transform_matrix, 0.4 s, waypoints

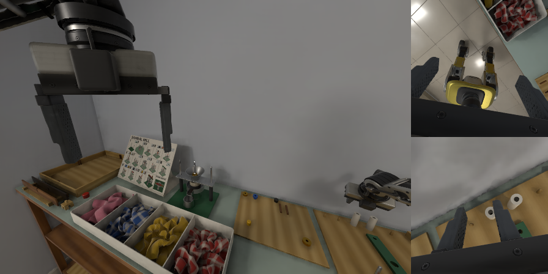R 382 -760 959, 34 -51 -79, -83 -56 0, 38. L 340 31 1315, 0 0 -100, 0 -100 0, 110. Base. Camera 129 -28 1389, 91 -28 -30, -29 -96 0
right matrix: 0.442 -0.828 0.344 0.382 -0.656 -0.560 -0.506 -0.760 0.612 -0.002 -0.791 0.959; gripper: 0.038
left matrix: 1.000 0.000 0.001 0.340 0.000 -1.000 0.000 0.031 0.001 0.000 -1.000 1.315; gripper: 0.110
base: 0.000 0.000 0.000

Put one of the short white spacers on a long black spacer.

right matrix: 0.444 -0.824 0.352 0.373 -0.646 -0.567 -0.511 -0.771 0.621 -0.001 -0.784 0.914
left matrix: 1.000 0.000 0.000 0.341 0.000 -1.000 0.000 0.032 0.000 0.000 -1.000 1.315
